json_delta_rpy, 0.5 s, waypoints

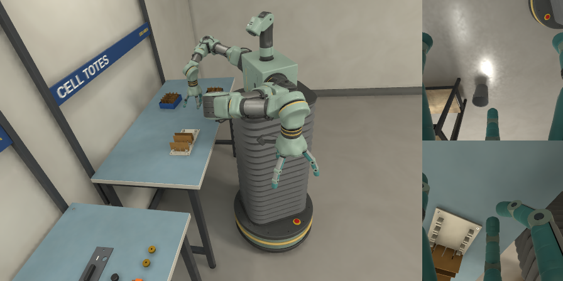R 355 -341 112, 1 -2 -100, -89 46 -2, 60, tips 0 -87 145, 12 7 146, -12 7 147. L 196 576 303, 0 0 -100, 0 -100 0, 142, tips 0 82 147, 71 -41 147, -71 -41 147. Base. Camera 515 1156 934, -11 -80 -59, -96 24 -14

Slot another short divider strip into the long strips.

{"right": {"position": {"x": 116.5, "y": 184.8, "z": -7.7}, "rotation": {"roll": 1.1, "pitch": 0.6, "yaw": 0.5}, "thumb": {"thumb_x": 0.0, "thumb_y": -0.1, "thumb_z": -0.1}, "index": {"index_x": 0.1, "index_y": 0.7, "index_z": 0.2}, "middle": {"middle_x": -0.1, "middle_y": 0.6, "middle_z": 0.0}}, "left": {"position": {"x": -0.2, "y": 1.2, "z": -1.0}}, "base": {"forward": 0.1, "left": -0.2, "turn_left": 0.0}}
